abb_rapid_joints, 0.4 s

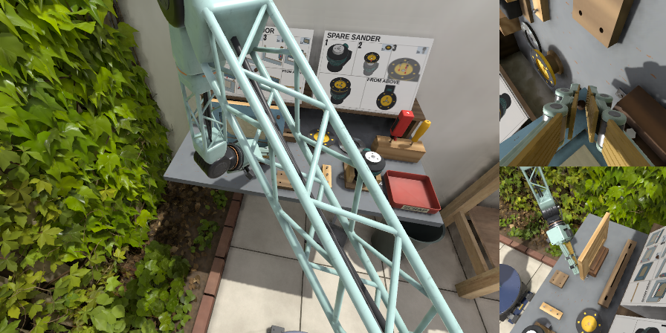R joints -43 55 119 -99 59 119, 748 275 882, 71 -49 -50, -1 71 -71, 11. Torso joints 155. Camera 56 227 1582, 64 14 -75, 21 -98 0
MoveAbsJ [-42.8,55.3,119.0,-99.1,58.8,118.8], vmax, fine, tool0;
g_MoveTo 11.3;
Set_torso [155.0];

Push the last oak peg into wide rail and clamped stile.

MoveAbsJ [-42.0,55.6,117.6,-99.3,58.6,117.6], vmax, fine, tool0;
g_MoveTo 0.0;
